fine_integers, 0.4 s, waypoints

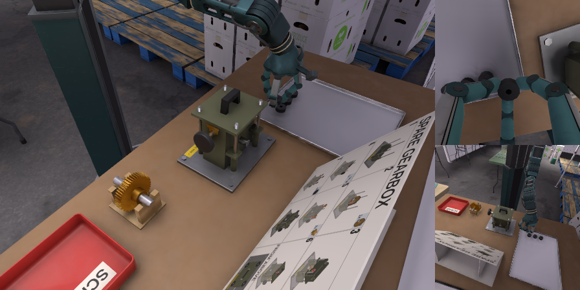R 417 -256 77, -1 1 -100, -100 7 1, 23, tips 0 -19 151, 19 11 151, -15 9 150. Base. Camera 120 -893 571, 14 69 -70, 98 -19 1
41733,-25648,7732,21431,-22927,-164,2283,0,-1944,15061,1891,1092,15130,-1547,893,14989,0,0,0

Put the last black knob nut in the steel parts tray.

41780,-25647,2923,21466,-22936,-67,836,100,150,13958,-1109,-808,12933,1054,-208,13387,25,0,5
